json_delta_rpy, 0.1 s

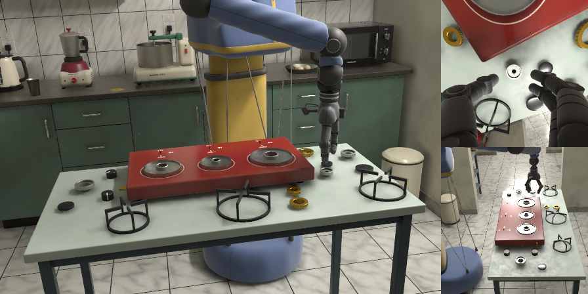R 803 -107 87, -1 0 -100, -73 69 1, 62, tips 0 -43 177, 15 41 178, -15 42 178. Base. Camera 1953 -950 632, -87 35 -34, 39 92 -5

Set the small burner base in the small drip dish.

{"arm": {"position": {"x": 0.1, "y": -0.4, "z": -8.1}}}
